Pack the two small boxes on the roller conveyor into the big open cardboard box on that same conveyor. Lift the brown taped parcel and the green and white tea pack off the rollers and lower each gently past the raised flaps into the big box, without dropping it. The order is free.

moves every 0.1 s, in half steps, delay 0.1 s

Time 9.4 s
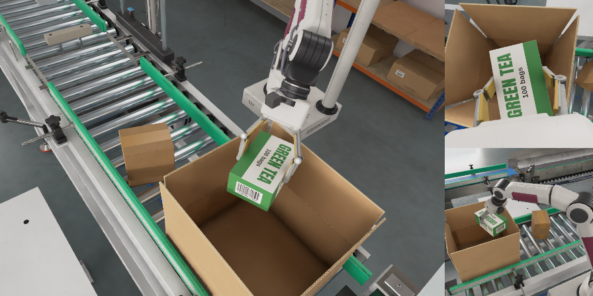C549 R537661373476587457415502552107

R476614468506512499500
R474614470504512499500
R472612470502514498500
R470612470500512500500
R468610471500512500500
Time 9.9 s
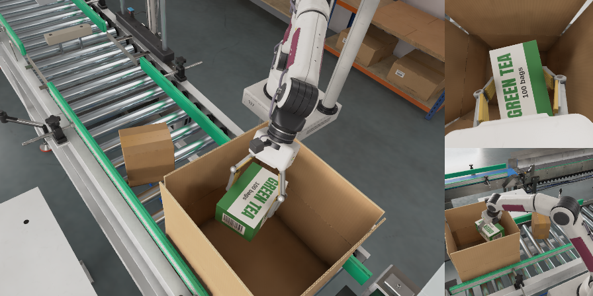C549 R532685365473589464420500560107

R465612475500512500500
R463614475500512500500
R463614477498510502500
R463610477498508502500
R466602483498508500500
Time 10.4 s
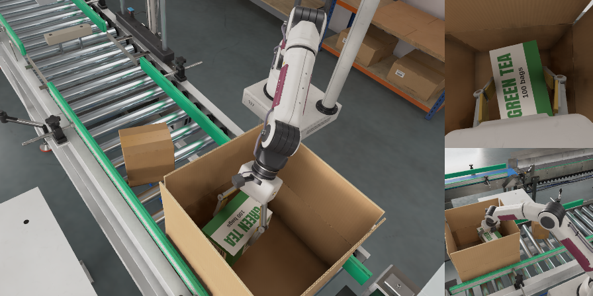C549 R524709360470589466426500567107

R469592490
R474580496500504500500
R480568499
R488556498
R496548499
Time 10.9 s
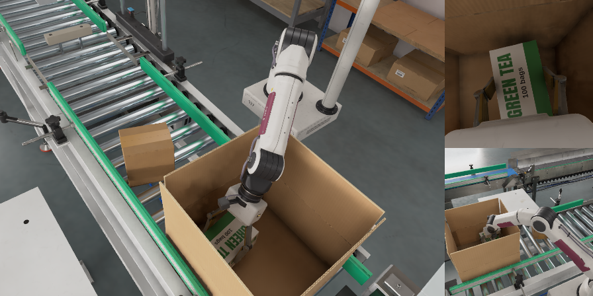C549 R518729357469589467428501570107

R500540498
R502534500
R502520500
hold
hold
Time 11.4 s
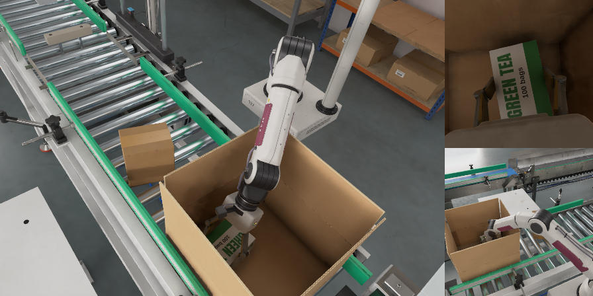C549 R517737357469589467428501570107

hold
R500502500500500500520
hold
hold
hold
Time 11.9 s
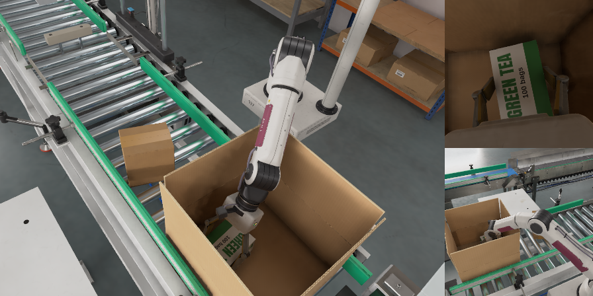C549 R517738357468589467428501570123

hold
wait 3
R504476503
R507450505
R512424502498500500500
R515410496496500501500
